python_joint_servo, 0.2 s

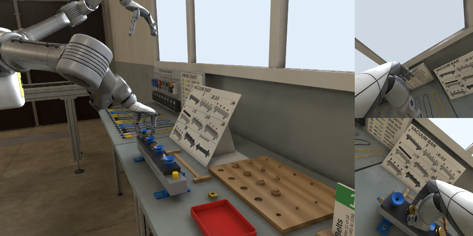R joints 47 79 -81 136 21 -69 98, 521 -309 97, 0 0 -100, 99 -17 0, 12, tips 15 30 134, 17 69 135, 7 47 74, -11 44 65. L joints 111 37 -67 69 -102 90 -124, 674 -30 506, 0 0 -100, -100 0 0, 104, tips 9 10 133, 25 -112 135, 6 -113 135, -11 -113 131. Torso joints 758. Camera 85 -1242 415, 51 82 -24, 84 -54 -5
right.servo_j([0.827, 1.376, -1.406, 2.381, 0.361, -1.204, 1.712])
right.gripper.move(0.012)
right.move_thumb(0.015, 0.030, 0.134)
right.move_index(0.017, 0.069, 0.135)
right.move_middle(0.007, 0.047, 0.074)
right.move_ring(-0.011, 0.044, 0.065)
left.servo_j([1.938, 0.637, -1.171, 1.213, -1.780, 1.566, -2.157])
left.gripper.move(0.104)
left.move_thumb(0.009, 0.010, 0.133)
left.move_index(0.025, -0.112, 0.135)
left.move_middle(0.006, -0.113, 0.135)
left.move_ring(-0.011, -0.113, 0.131)
torso.move(0.758)

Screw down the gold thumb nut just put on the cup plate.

right.servo_j([0.861, 1.249, -1.371, 2.398, 0.475, -1.596, 2.041])
right.gripper.move(0.000)
right.move_thumb(0.015, 0.039, 0.132)
right.move_index(0.019, 0.058, 0.132)
right.move_middle(0.007, 0.047, 0.071)
right.move_ring(-0.011, 0.045, 0.063)
left.servo_j([1.945, 0.637, -1.169, 1.204, -1.776, 1.571, -2.164])
torso.move(0.753)
